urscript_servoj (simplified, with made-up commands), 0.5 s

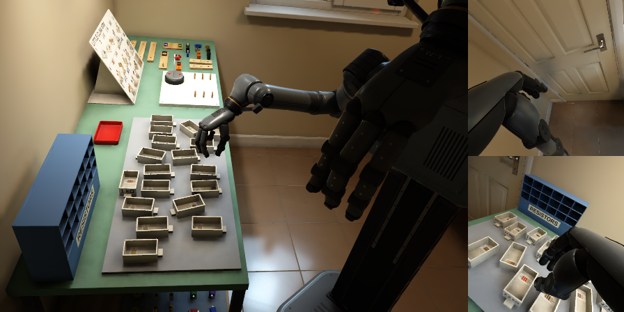R joints -41 27 34 137 52 -61 16, 341 -479 149, 20 23 -95, 92 -39 10, 21, tips 17 28 123, 25 65 125, 6 65 124, -13 41 67. L joints 106 52 -58 90 81 -98 60, 603 60 581, 0 0 -100, -100 0 0, 96, tips 17 13 122, 29 -106 123, 6 -107 125, -18 -107 121. Torso joints 701. Camera 923 182 812, -57 -55 -61, -75 65 11
right: servoj([-0.7182, 0.4630, 0.5976, 2.3842, 0.9052, -1.0715, 0.2777])
right: rq_move(200)
right: set_thumb([0.017, 0.028, 0.123])
right: set_index([0.025, 0.065, 0.125])
right: set_middle([0.006, 0.065, 0.124])
right: set_ring([-0.013, 0.041, 0.067])
left: servoj([1.8561, 0.9014, -1.0136, 1.5777, 1.4052, -1.7104, 1.0556])
left: rq_move(0)
left: set_thumb([0.017, 0.013, 0.122])
left: set_index([0.029, -0.106, 0.123])
left: set_middle([0.006, -0.107, 0.125])
left: set_ring([-0.018, -0.107, 0.121])
set_torso([0.701])

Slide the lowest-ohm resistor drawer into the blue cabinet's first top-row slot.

right: servoj([-0.7784, 0.2233, 0.4951, 2.2941, 0.7008, -0.8588, 0.3020])
right: set_index([0.025, 0.065, 0.124])
right: set_middle([0.006, 0.066, 0.124])
right: set_ring([-0.013, 0.040, 0.067])
left: servoj([1.8564, 0.9002, -1.0142, 1.5772, 1.4045, -1.7100, 1.0562])
